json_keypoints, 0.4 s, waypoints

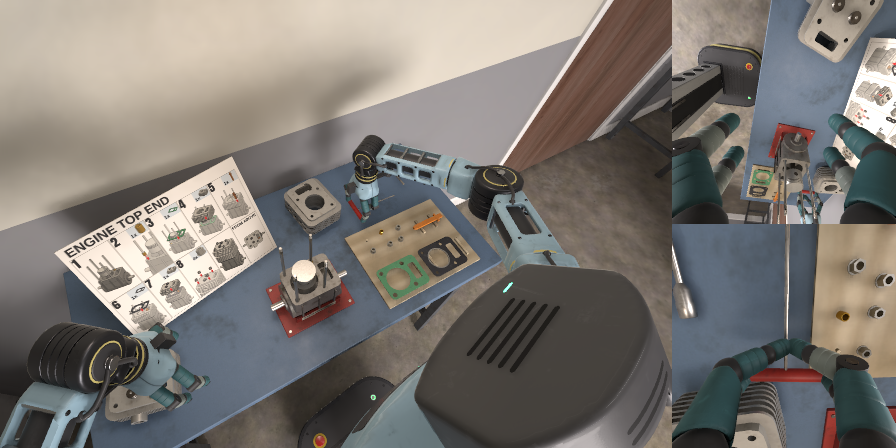R 562 -300 68, -2 0 -100, -99 12 2, 0, tips 19 0 127, 19 10 129, -19 45 131, -19 -42 131. L 363 273 282, 3 -20 -98, 99 14 0, 82, tips 19 49 131, 19 -49 131, -19 -49 131, -19 49 131. Base. Camera 135 154 923, 41 -35 -84, -58 -81 6
{"right": {"points": [565.1, -299.9, 188.4, 572.1, -301.6, 68.2, 552.2, -299.2, 68.7], "thumb": [18.9, -0.5, 126.8], "index": [18.6, 10.3, 128.8], "middle": [-18.6, 44.6, 130.9], "ring": [-18.6, -41.6, 131.2]}, "left": {"points": [359.9, 297.1, 400.0, 413.9, 280.2, 282.5, 312.5, 266.2, 282.5], "thumb": [18.6, 49.5, 131.4], "index": [18.6, -49.1, 131.0], "middle": [-18.6, -49.1, 131.0], "ring": [-18.6, 49.1, 131.0]}, "base": [0.0, 0.0, 0.000]}

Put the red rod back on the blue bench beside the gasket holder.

{"right": {"points": [583.9, -301.1, 132.7, 593.5, -303.8, 12.7, 573.6, -301.6, 12.7], "thumb": [18.9, 5.5, 123.9], "index": [18.6, -3.9, 121.0], "middle": [-18.6, 17.6, 127.9], "ring": [-18.6, -16.6, 127.2]}, "left": {"points": [359.6, 297.5, 400.0, 413.5, 280.5, 282.4, 311.9, 266.5, 282.5], "thumb": [18.6, 49.7, 131.4], "index": [18.6, -49.4, 131.0], "middle": [-18.6, -49.4, 131.0], "ring": [-18.6, 49.5, 131.0]}, "base": [-0.1, 0.0, 0.000]}
